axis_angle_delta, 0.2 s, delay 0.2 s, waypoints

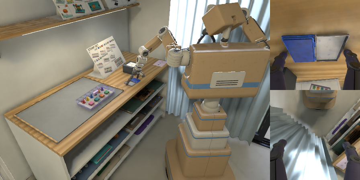R 407 -51 1081, 0 0 -100, 0 100 0, 126, tips 0 -74 146, 0 74 147. L 382 547 797, 26 32 -91, -77 64 0, 126, tips 0 75 146, 0 -74 147. Base. Camera -1038 550 1600, 84 -1 -54, -3 -100 -2

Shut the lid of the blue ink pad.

right position: 0.0 0.0 0.0; rotation: 0.85 -0.51 -0.13 0.1; index: 0.0 0.0 0.0
left position: -0.1 0.0 -0.4; rotation: 0.95 -0.22 -0.23 0.2; gripper: 12.3; thumb: 0.0 -0.6 0.0; index: 0.0 0.4 0.0
base: 0.0 0.0 0.0
